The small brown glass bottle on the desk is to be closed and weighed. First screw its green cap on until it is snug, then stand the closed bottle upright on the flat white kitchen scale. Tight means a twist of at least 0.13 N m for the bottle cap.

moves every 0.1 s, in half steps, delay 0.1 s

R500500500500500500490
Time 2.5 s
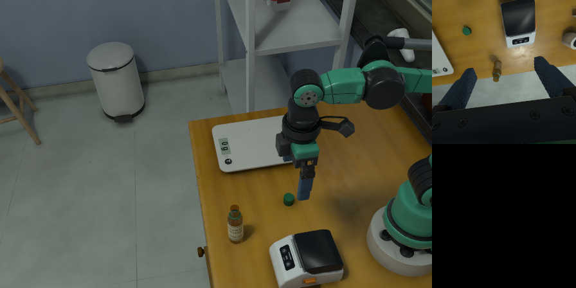C546 R527637359500600500514500401076

R502514510500488500500
R504536525500468500479
R507562545500454500500
R509580561500446500483
R509594569500436500500
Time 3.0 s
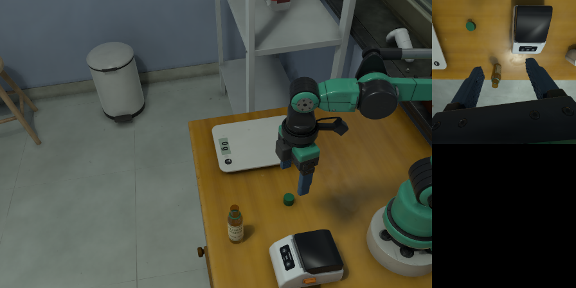C546 R528649367500600500543500410044

R511598570500428500500
R511596568500428500500
R509594566501432501500
R509584558503438500500
R508566544501444499500
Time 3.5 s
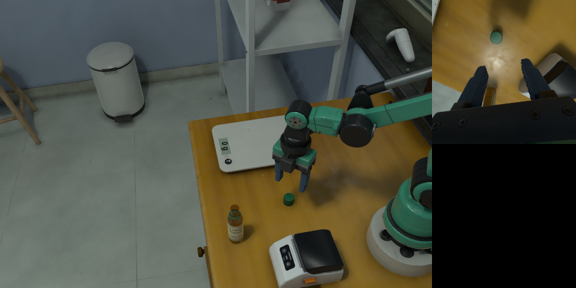C546 R531673384499600499585500447044

R504540525500460500500
R500518511
hold
hold
R500524500
R500548500
